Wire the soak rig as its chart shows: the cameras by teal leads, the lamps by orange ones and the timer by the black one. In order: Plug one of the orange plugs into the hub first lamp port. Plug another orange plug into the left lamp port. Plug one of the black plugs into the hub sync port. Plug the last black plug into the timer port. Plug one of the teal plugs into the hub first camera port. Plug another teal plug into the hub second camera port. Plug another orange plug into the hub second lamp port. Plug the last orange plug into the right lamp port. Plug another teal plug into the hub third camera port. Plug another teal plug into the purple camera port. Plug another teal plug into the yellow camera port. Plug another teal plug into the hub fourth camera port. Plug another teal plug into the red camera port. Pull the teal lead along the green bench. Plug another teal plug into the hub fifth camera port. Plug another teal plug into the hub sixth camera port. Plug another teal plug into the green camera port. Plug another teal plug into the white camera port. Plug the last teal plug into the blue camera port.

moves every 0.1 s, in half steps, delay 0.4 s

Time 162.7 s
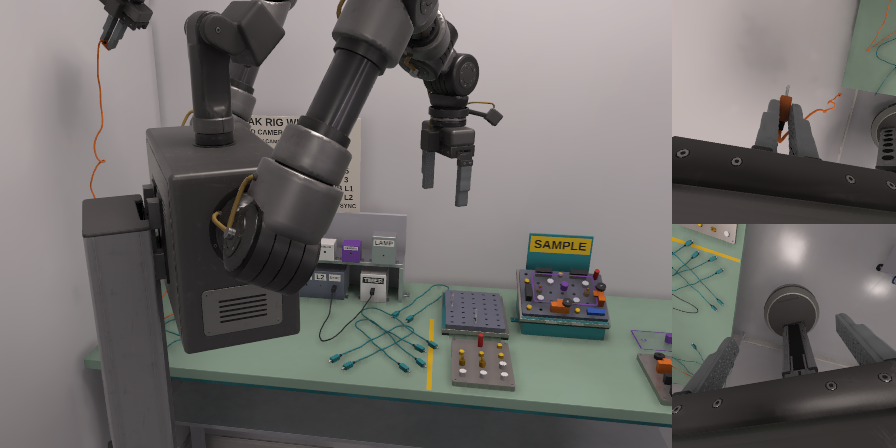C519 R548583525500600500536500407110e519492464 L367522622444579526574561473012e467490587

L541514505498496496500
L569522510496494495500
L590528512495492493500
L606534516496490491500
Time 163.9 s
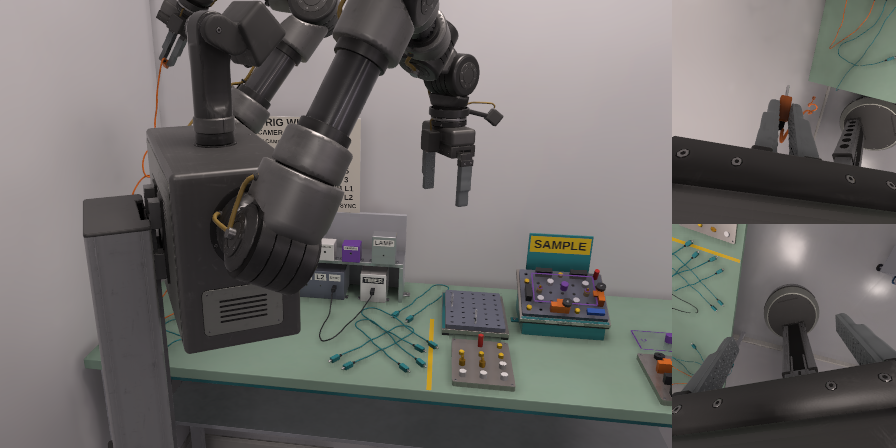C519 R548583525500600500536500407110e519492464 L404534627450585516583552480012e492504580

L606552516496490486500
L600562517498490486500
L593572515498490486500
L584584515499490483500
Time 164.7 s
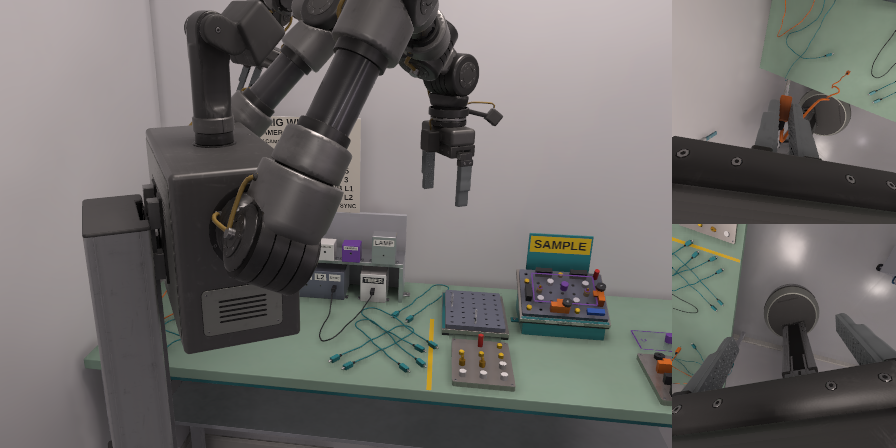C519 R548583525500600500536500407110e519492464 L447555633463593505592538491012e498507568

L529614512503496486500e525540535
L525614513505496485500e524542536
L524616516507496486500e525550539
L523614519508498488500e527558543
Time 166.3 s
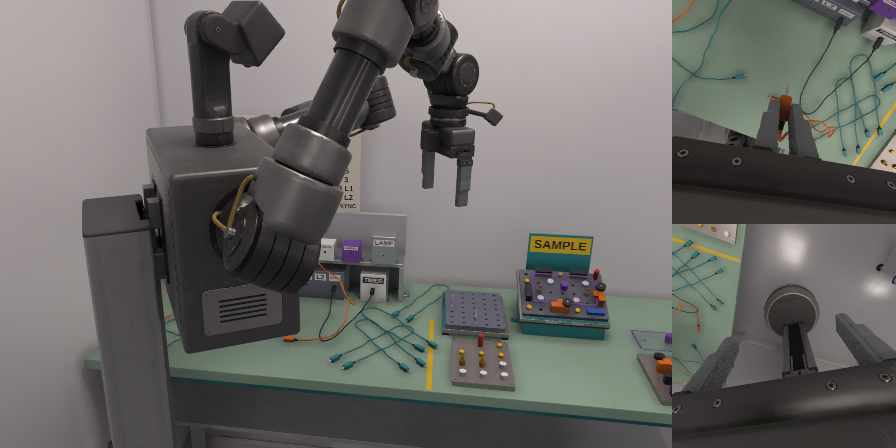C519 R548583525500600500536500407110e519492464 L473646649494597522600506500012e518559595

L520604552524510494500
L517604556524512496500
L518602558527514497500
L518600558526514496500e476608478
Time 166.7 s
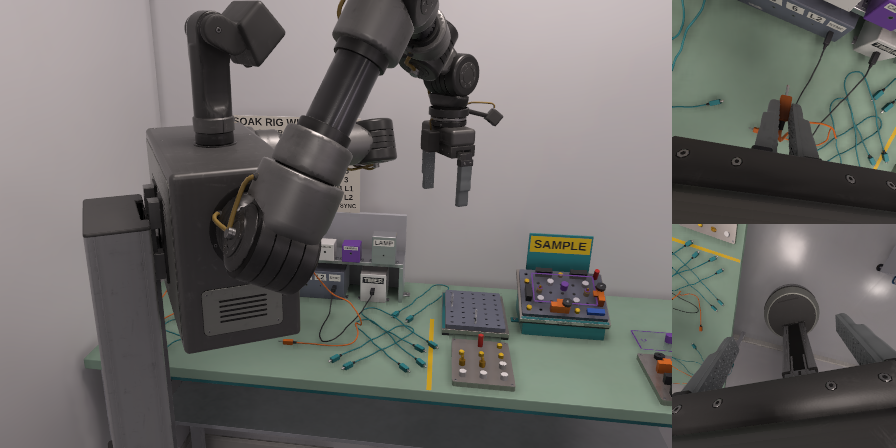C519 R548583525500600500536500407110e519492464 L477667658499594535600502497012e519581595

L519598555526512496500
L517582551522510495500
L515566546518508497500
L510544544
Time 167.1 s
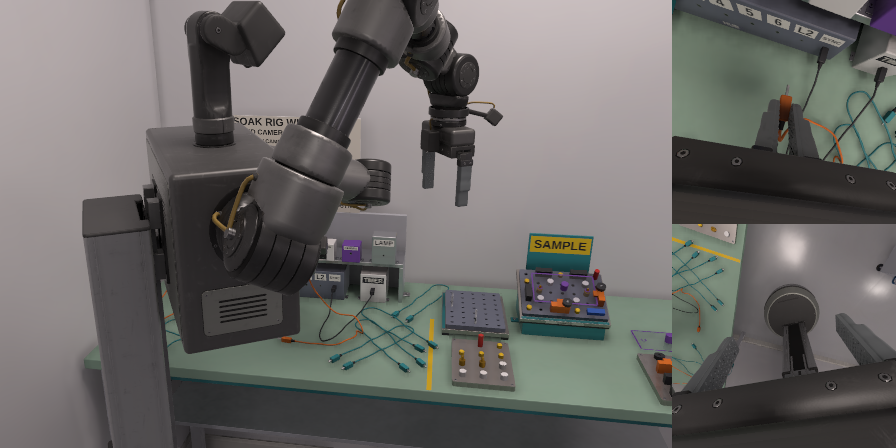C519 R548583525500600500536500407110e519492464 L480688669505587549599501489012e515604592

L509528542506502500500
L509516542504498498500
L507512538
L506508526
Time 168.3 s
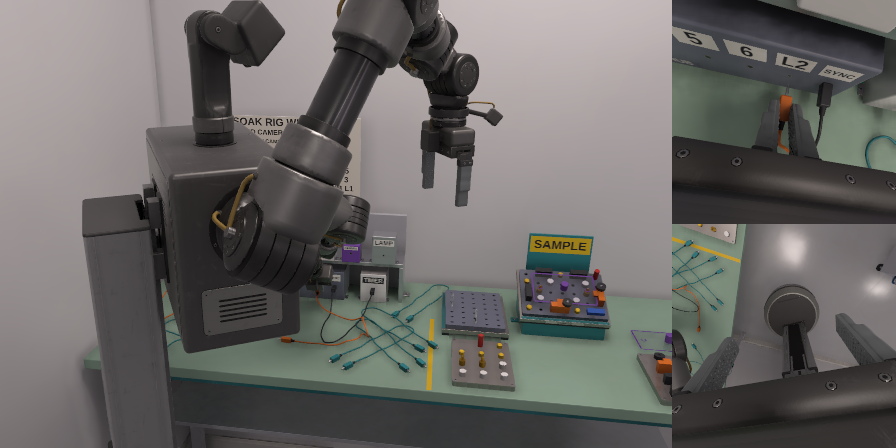C519 R548583525500600500536500407110e519492464 L484708687510579561599500484012e505619597

L502500516
L502498516
L504500514
L503498518
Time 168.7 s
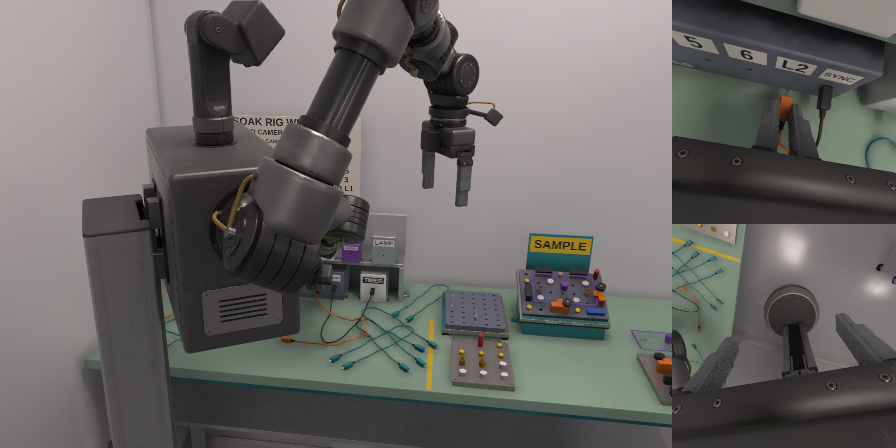C519 R548583525500600500536500407110e519492464 L484708689510578562599500484012e504620598

L502498521
L503498523
L504498524
L504498524
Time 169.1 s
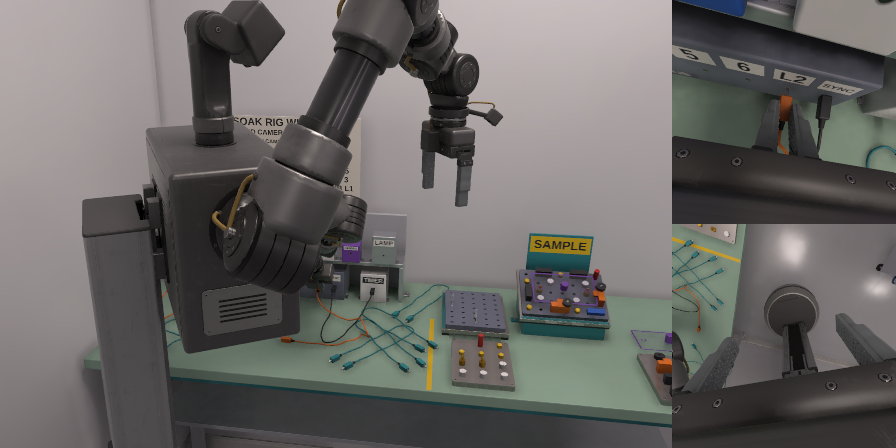C519 R548583525500600500536500407110e519492464 L485708691510578561599500484012e503620601

L502500521504500498500
L502498516
L502498514
L500498506
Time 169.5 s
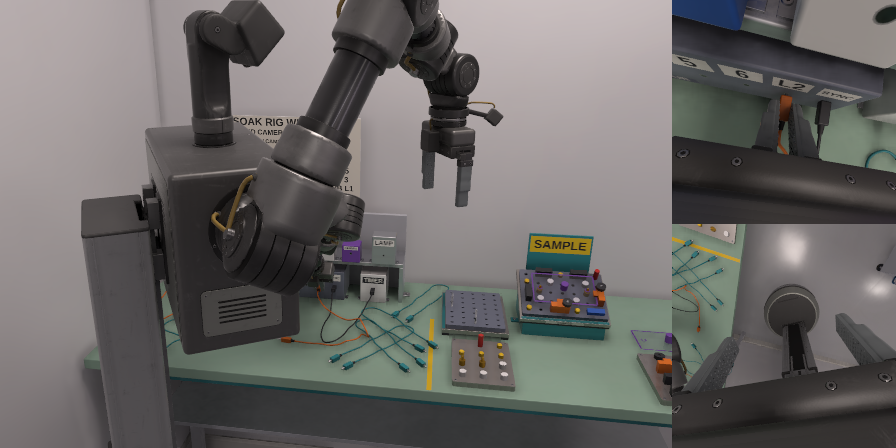C519 R548583524500600500536500407110e519492464 L485708694509579560599500484012e502620603

L498498496
L500498494
hold
L500498494500500500500
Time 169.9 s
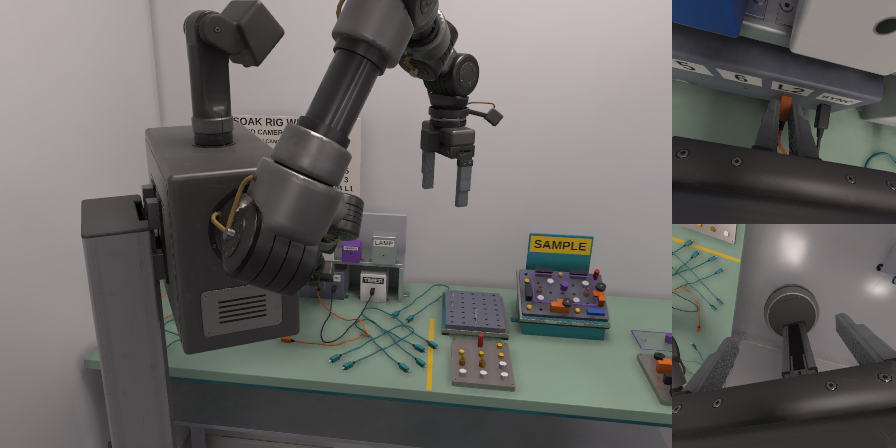C519 R548583524500600500536500407110e519492464 L485708694510579560599500484012e502620602

hold
hold
L500498494498500501513
hold
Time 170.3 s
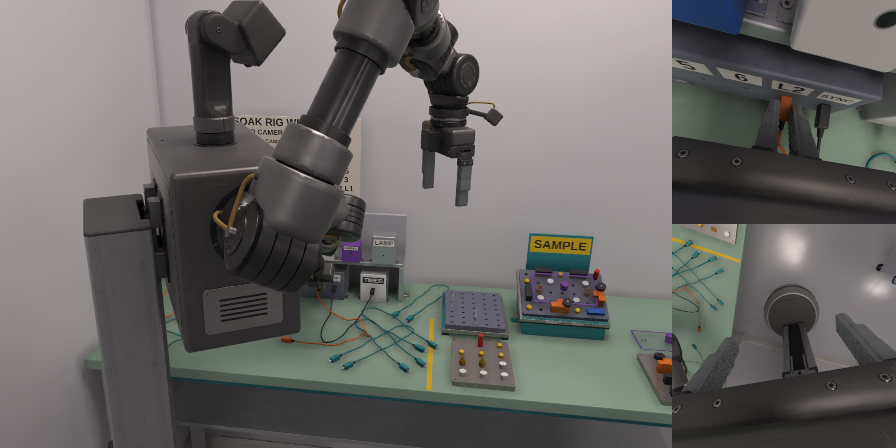C519 R548583525500600500536500407110e519492464 L485708694510578562599500484012e502620601

hold
hold
L499488492
L497472482
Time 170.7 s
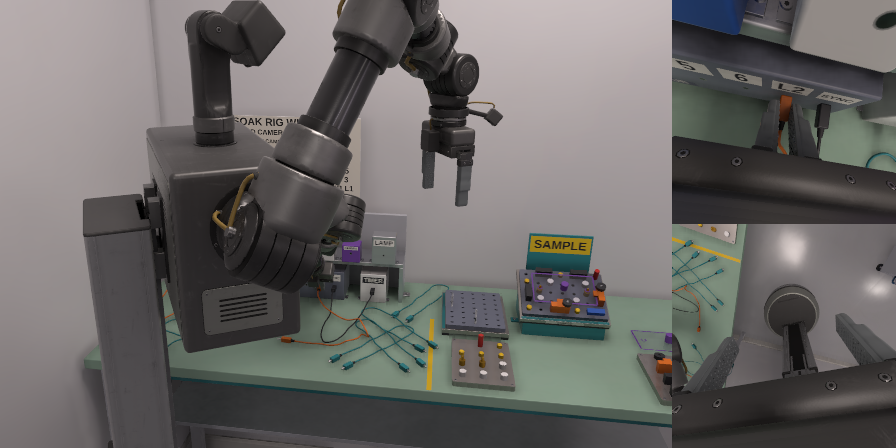C519 R548583525500600500536500407110e519492464 L485708693510579561599500484023e502620601

L497456471500496500505
L495450463500490500500
L497452456500482500500
L498460449500470500500
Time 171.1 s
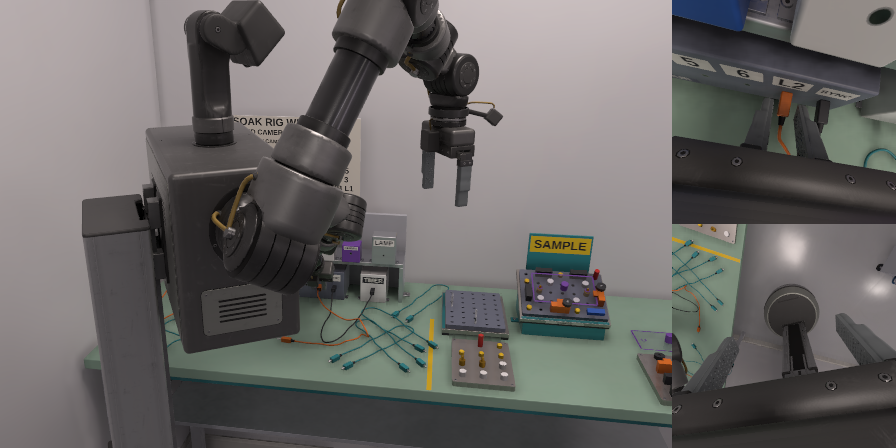C519 R548583525500600500536500407110e519492464 L485706691510579561599500484025e504618600

L498468444498462501500
L498470444498458501500
L498474442498458501500
L497478441498458501500
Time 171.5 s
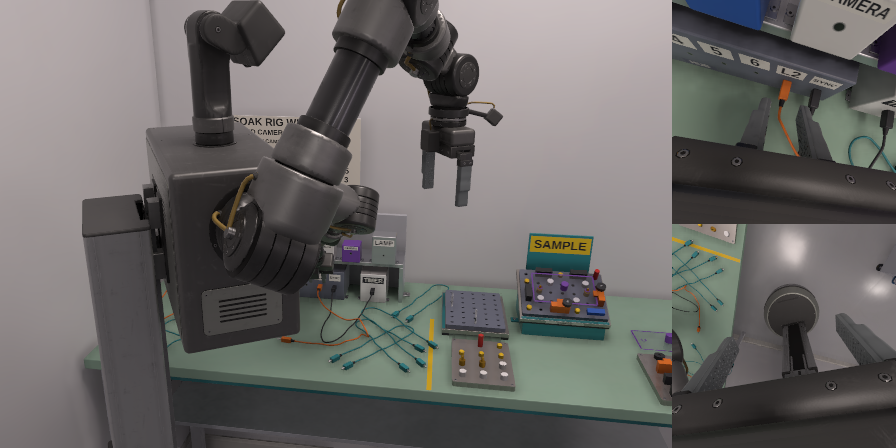C519 R548583525500600500536500407110e519492464 L484697683503579562600500496030e512610592

L498484438498458501500
L498488438497458499500e520460470
L499494435497458499500e517462473
L497496436498458501500e515466474
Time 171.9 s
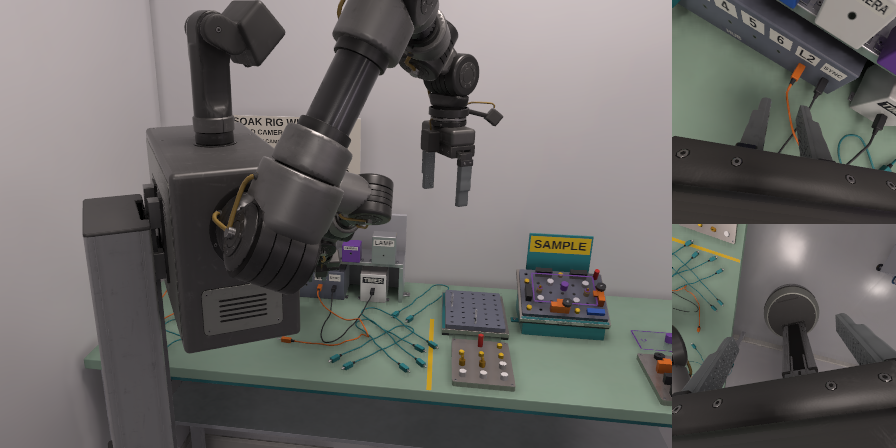C519 R548583525500600500536500407110e519492464 L483691671486579559597500524030e519601583

L499500435498458501500e512470478
L499504435497458499500
L499508435499458498500
L499514435499458498500
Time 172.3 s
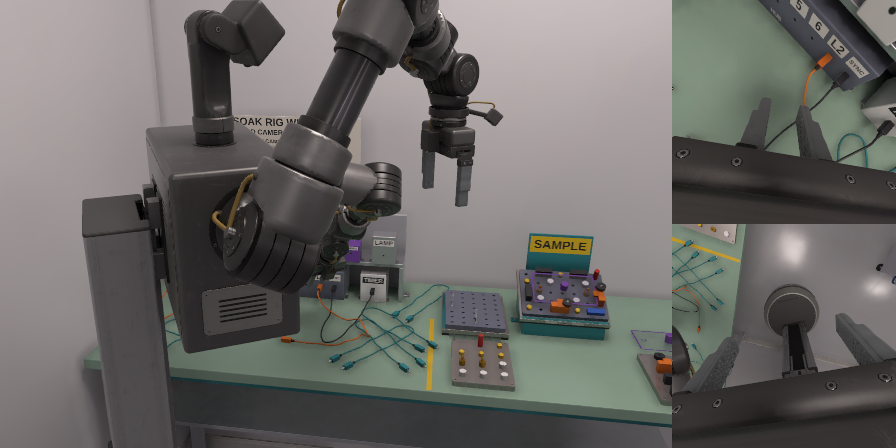C519 R548583525500600500536500407110e519492464 L483689659470580552586500551030e522594577

L500518437498460501500
L499524440497460499500
L498530442499458498500
L498536442499458498500
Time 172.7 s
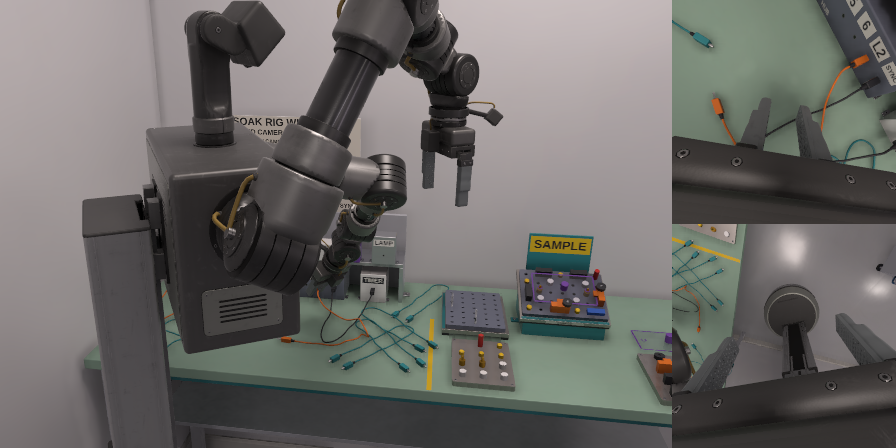C519 R548583525500600500536500407110e519492464 L483691646457581541568499573030e524590574

L498540444497460499500e494520511
L498542444497460499500e492524512
L499534457500468500500
L501518476
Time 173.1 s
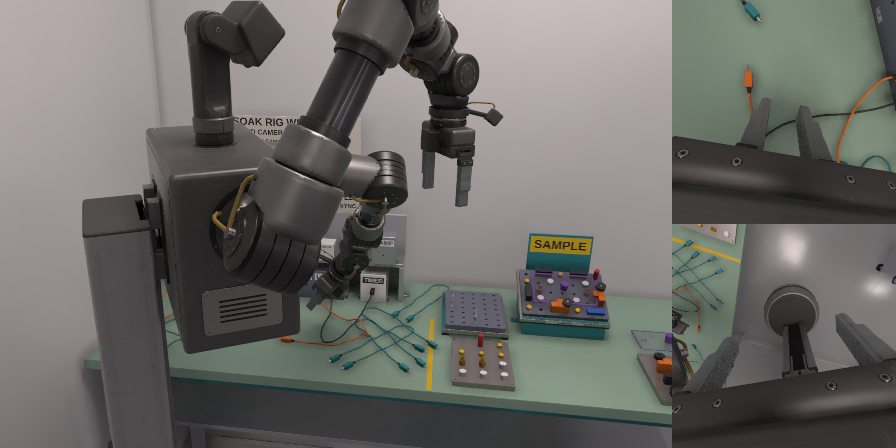C519 R548583525500600500536500407110e519492464 L482697634448581527545499589030e524590576

hold
hold
L481512506496500484493
L461524510491502469500e490514528
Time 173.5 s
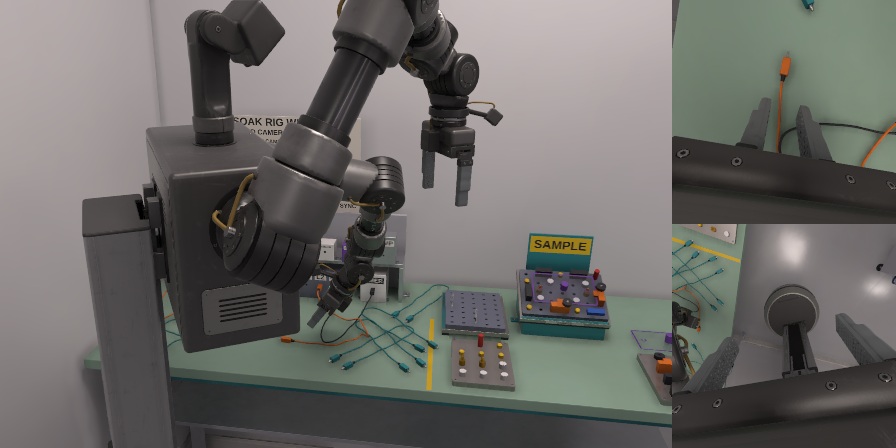C519 R548583525500600500536500407110e519492464 L482703625444581515525499597030e523593578

L445534514490502461500e482530540
L445534514490502461500e477542542
L450534515491502463500e470550547
L457532511491502469500e467554544
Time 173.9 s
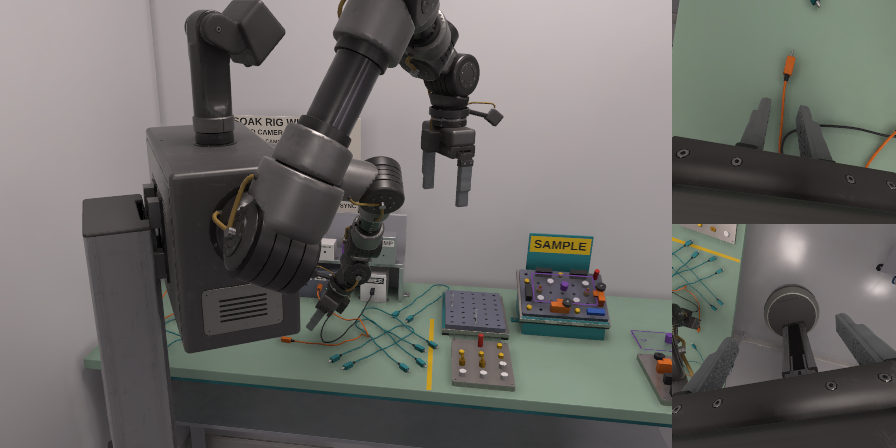C519 R548583525500600500536500407110e519492464 L479706626452587513525500597023e522594581

L469528509495502478500e470552528
L478526505e477548507
L486528502498500496500e482540499
L487528501
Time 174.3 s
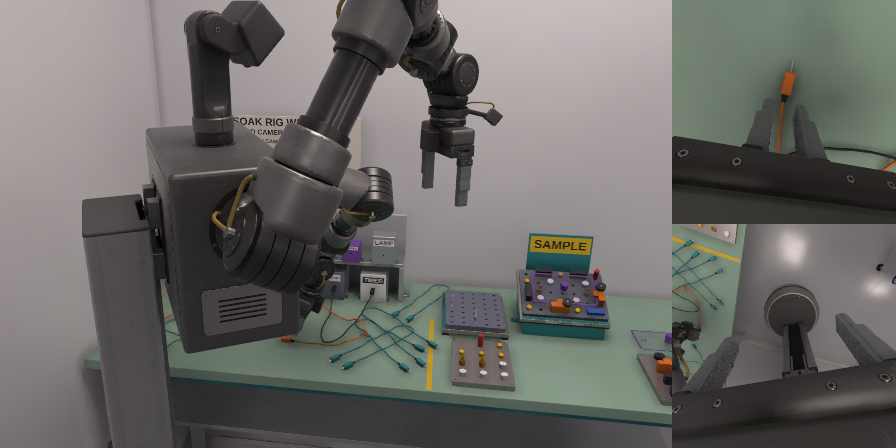C519 R548583525500600500536500407110e519492464 L469713629475597507527500596023e516604589

L491516504
L497506503
hold
L499500498500500500477
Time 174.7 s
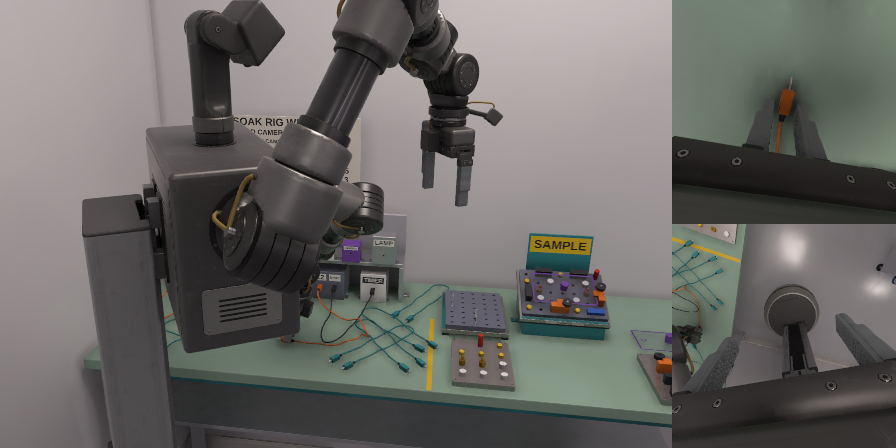C519 R548583525500600500536500407110e519492464 L465718630480598506527500596023e512612590

hold
hold
hold
hold
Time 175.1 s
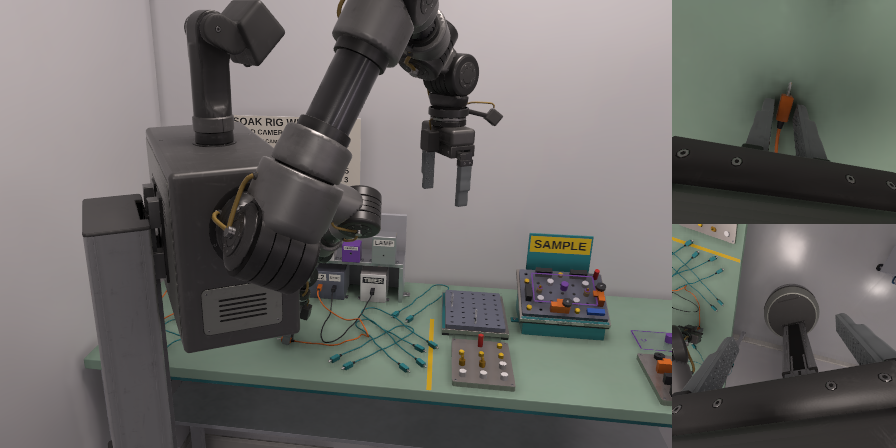C519 R548583525500600500536500407110e519492464 L465719630480598506527500596019e512612590

hold
L500470500500508500500
L503440501500518500500
L508420503500524500500
L516416506500526500500
L529410518500528500500
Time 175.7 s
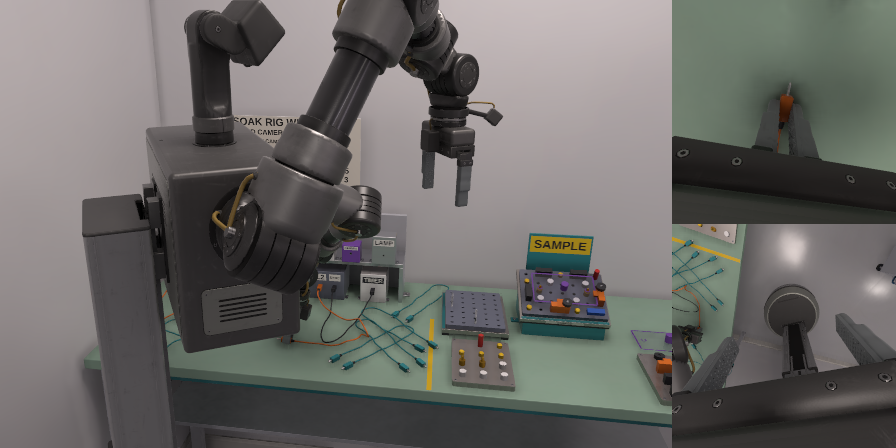C519 R548583525500600500536500407110e519492464 L464719630480598506527500596012e513612590

L542404528500530500500
L553402534500534500500
L559406538500534500500
L565414540500536500500
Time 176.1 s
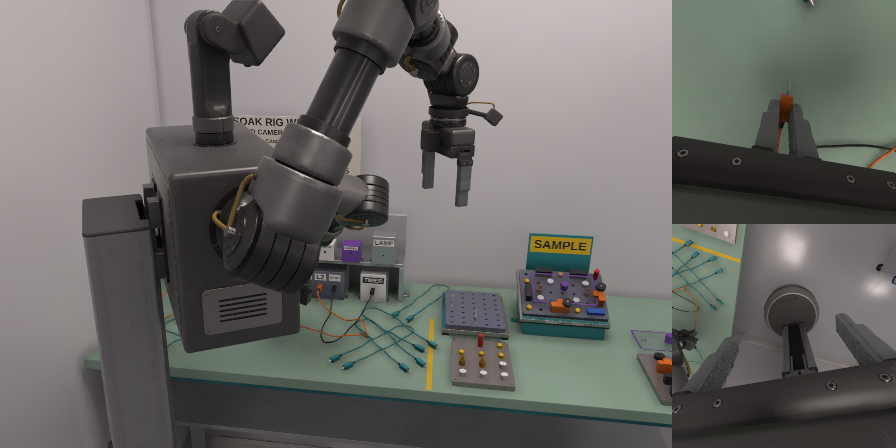C519 R548583525500600500536500407110e519492464 L467703631481598509543500590012e518600588

L571424544500540500500
L576444546500540500500
L579460549500540500500
L582478550500542500500
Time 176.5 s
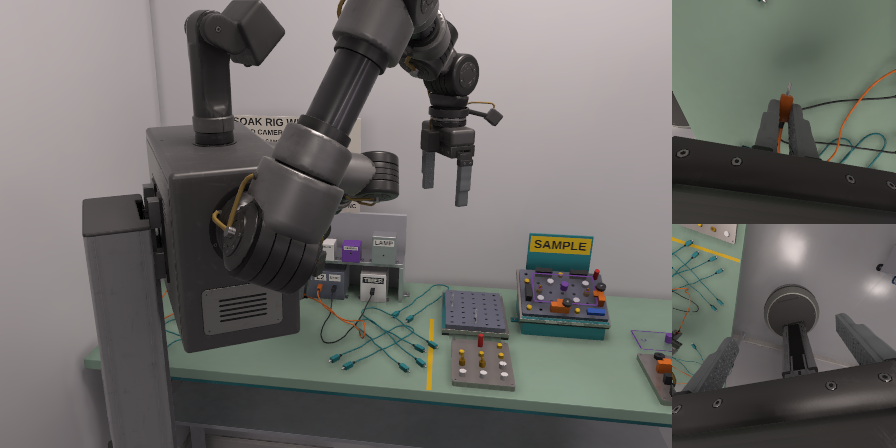C519 R548583525500600500536500407110e519492464 L477684638484598513563500578012e522585585

L581490553500542500500
L580500551500540500500
L577502550502540499500
L577508548501542497500
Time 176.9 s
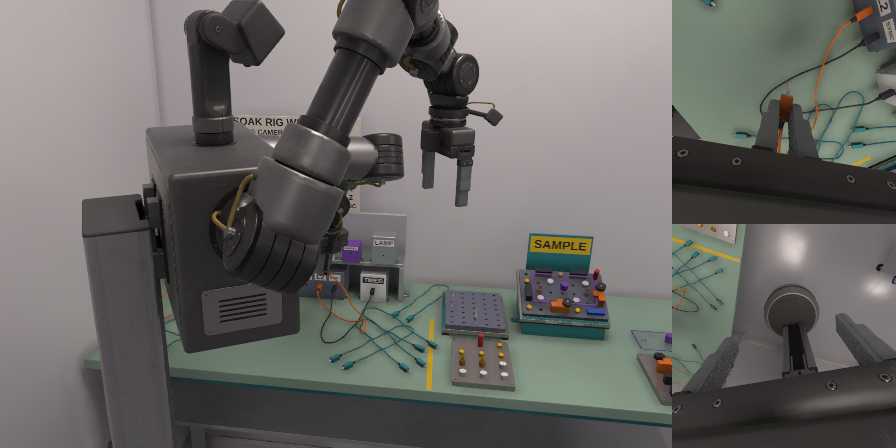C519 R548583525500600500536500407110e519492464 L493673647488598517582500557012e523578585

L576512546501542497500
L574516547499542498500
L571520546500540500500
L566524544502538499500
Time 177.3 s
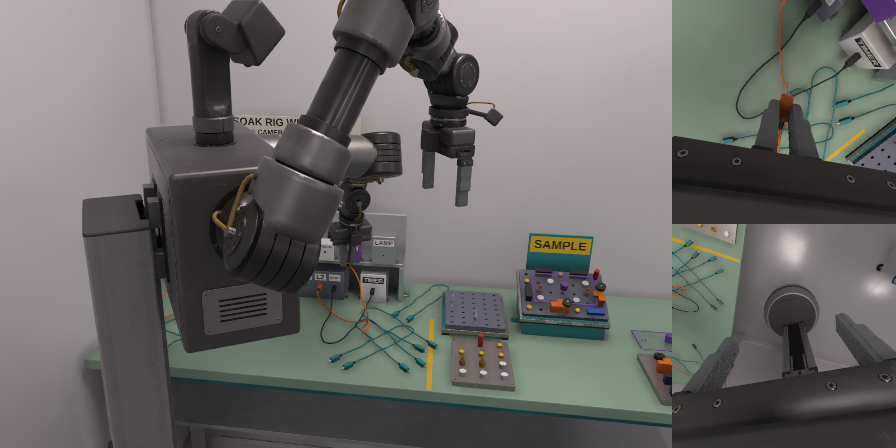C519 R548583525500600500536500407110e519492464 L509673657492598520595501532012e521580589

L560522544501536497500
L544518542499528498500
L526512541499518498500
L513510540501510497500
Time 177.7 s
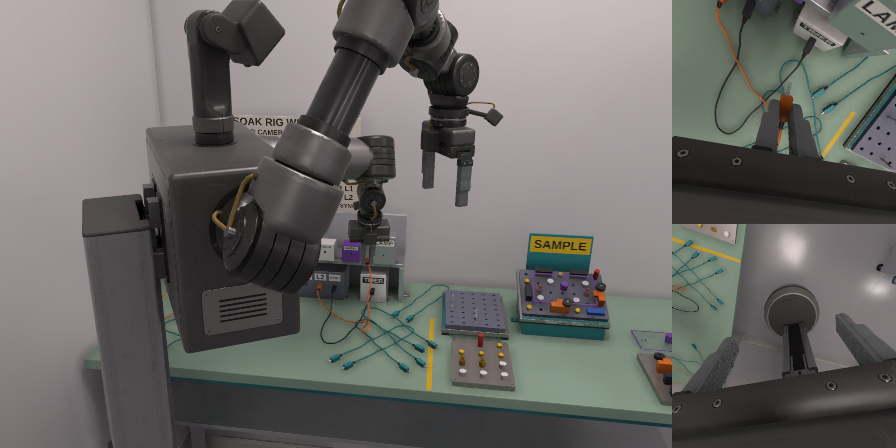C519 R548583525500600500536500407110e519492464 L523676666498598521600501504012e518584597

L505508539501508497500
L504504526
hold
hold
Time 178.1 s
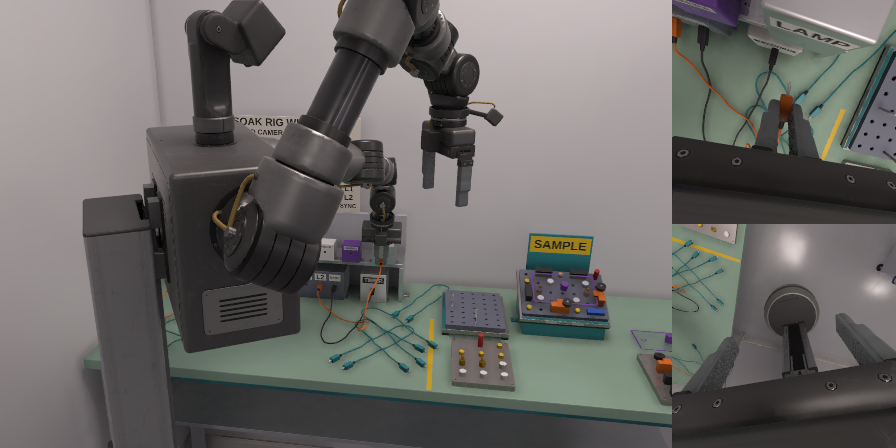C519 R548583525500600500536500407110e519492464 L531680675502598521599501487012e511588608

L499498498
hold
L500498504
L500500511503500501500
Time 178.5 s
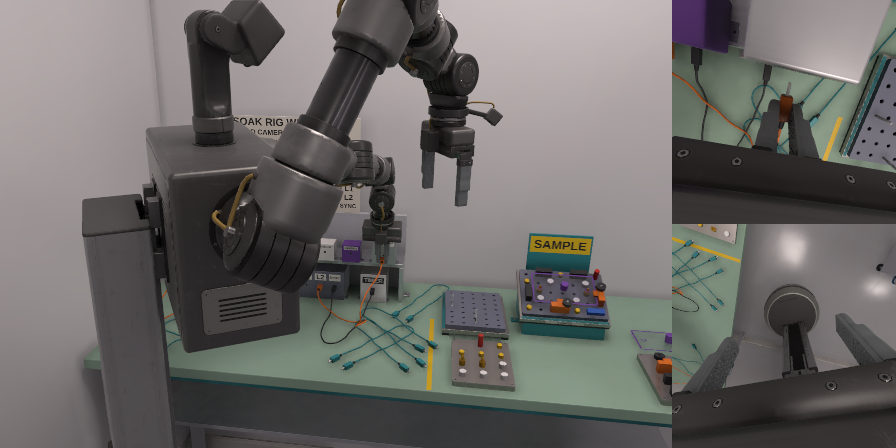C519 R548583525500600500536500407110e519492464 L532681679504598521599500484012e508589612

L500502515
L502500514502500499500
L502500514
L502500514
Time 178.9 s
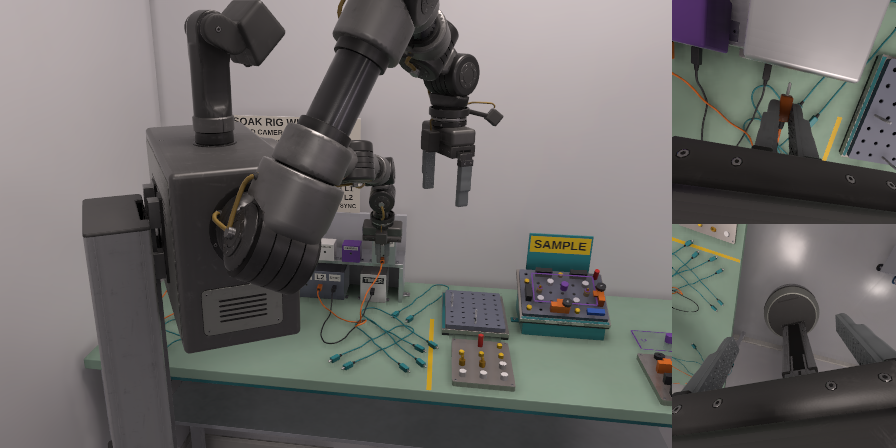C519 R548583525500600500536500407110e519492464 L532680680503598521599500484012e508589613

L502500516
L501498519
L503500523
L504500524
